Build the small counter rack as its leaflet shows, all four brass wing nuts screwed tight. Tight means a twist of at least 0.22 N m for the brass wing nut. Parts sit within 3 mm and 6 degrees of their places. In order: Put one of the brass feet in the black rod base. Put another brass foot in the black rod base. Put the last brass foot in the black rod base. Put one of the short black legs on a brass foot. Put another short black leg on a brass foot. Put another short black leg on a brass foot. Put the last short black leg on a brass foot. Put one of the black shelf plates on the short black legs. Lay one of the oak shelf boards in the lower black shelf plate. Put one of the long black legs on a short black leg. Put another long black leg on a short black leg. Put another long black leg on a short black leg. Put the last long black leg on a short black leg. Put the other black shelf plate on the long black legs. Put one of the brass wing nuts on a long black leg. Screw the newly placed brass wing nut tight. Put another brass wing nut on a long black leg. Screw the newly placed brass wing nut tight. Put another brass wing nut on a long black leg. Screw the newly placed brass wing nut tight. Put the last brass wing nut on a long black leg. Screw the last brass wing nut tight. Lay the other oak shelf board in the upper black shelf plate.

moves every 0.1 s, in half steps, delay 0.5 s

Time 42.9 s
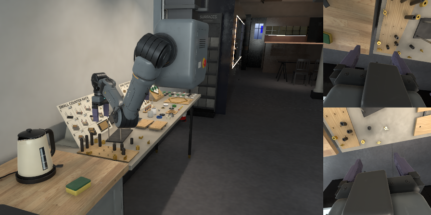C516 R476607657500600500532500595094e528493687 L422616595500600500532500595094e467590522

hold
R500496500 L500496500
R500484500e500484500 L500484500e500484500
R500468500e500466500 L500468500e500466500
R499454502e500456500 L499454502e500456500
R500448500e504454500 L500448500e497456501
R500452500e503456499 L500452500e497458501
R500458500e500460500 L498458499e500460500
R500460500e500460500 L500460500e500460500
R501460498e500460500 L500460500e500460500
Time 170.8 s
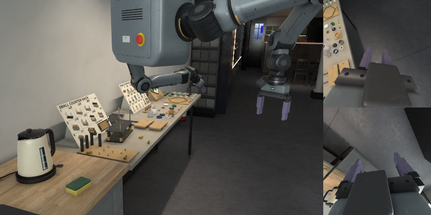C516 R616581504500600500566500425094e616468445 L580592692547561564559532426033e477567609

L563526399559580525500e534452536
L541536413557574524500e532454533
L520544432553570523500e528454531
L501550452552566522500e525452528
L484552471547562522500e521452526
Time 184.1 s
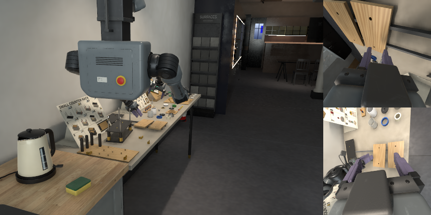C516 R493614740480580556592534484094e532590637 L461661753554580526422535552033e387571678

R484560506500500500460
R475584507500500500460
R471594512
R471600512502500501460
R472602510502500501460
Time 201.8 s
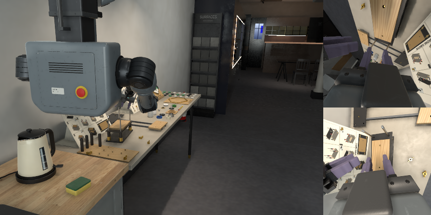C516 R442623686471581551595532502034e487588578 L422624690550579536415538536033e339555609

R500448500e499456502 L500448500e500454500
R500456500e499458502 L500456500e500458500
R500462500e500460500 L500462500e500460500
R500460500e500460500 L501460498e500460500
R500460500e500460500 L500460500e500460500
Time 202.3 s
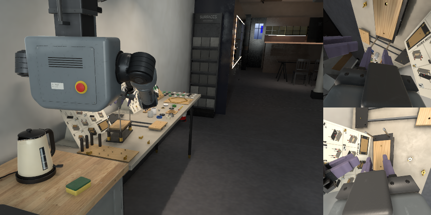C516 R442617686471581551595532502034e487581578 L422617690550578536415538536033e339548609

R500464500e500460500 L500466500e502462501
R500478500e501466498 L500478500e503470499
R500492500
hold
hold
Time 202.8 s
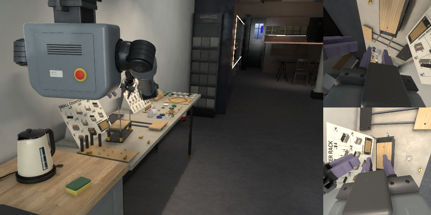C516 R442605686471581551595532502034e487570578 L422605690550579536415538536033e338536610

hold
hold
R500500500 B501499498
B503498491
B507495479
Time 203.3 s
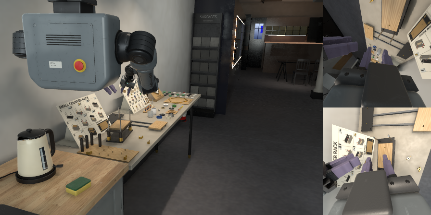C516 R442600686471581551595532502034e487563578 L422600690550579536415538536033e339531609

B511492466
B515489453
B519486443
B521484435
B523482430
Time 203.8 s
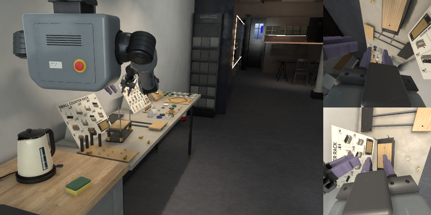C516 R444599686472581552595532501034e488563578 L424600690551579536415538537033e340531611

B523482427
B523482426
B523482428
B522483432
B519485439
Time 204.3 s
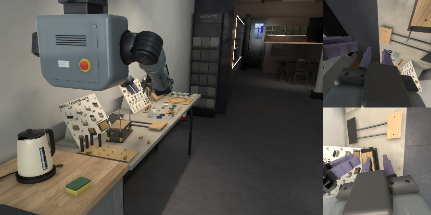C516 R485599686482581556593532483034e508563571 L466600694556578526424538552033e369531631

B516487448
B513490458
B510493470
B506497484
hold
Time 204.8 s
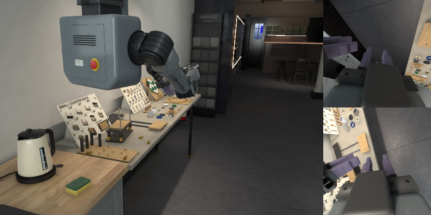C516 R545599672498581559585532459034e535563555 L528600685561579509441538571033e417531651

hold
hold
hold
hold
hold
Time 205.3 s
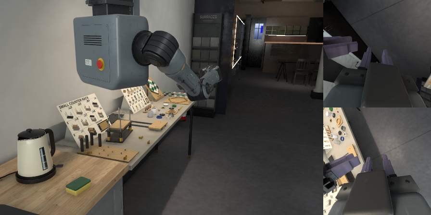C516 R573599658506581558578532447034e547563544 L559600673562579500452538579033e444531656

L472508495495492502506
L442516488490484504500
L417522486486478507500
L408526482483472508500
L401528482481470509500
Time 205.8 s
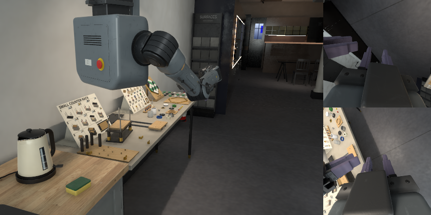C516 R572599659506581558578532447034e546563545 L558600674562579500451538579033e443531656

L398530480481472509500
L398528480483472510500
L398528480481472509500
L398526480481472509500
L398526478481472509500
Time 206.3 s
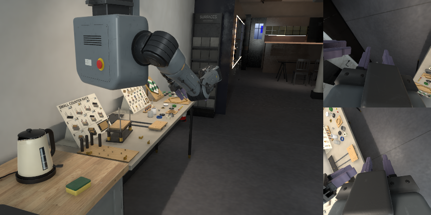C516 R572599659506581558578532447034e546563545 L542604671558581502438542566039e429533659

L401528477481472509500e427488488
L400528479483470510500
L400528479483472508500
L398528478482472507500
L398526478481472509500
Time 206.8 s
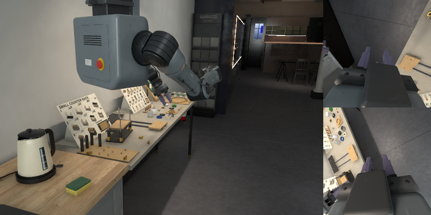C516 R572599659506581558578532447034e546563545 L510612664549587502418545535039e402535658

L399526481481472509500
L400528479481472509500
L400528479481472509500
L401530477483470510500
L401534477483470510500
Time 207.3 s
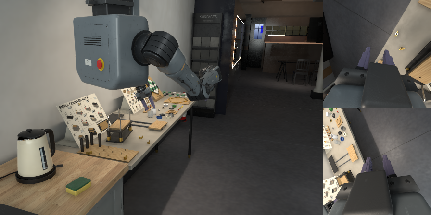C516 R572599659506581558578532447034e546563545 L485619659543590500410543506039e385532653

L403536478481472509500
L405538479482472507500
L406542480482472507500
L405544477481472509500
L406544480483470510500
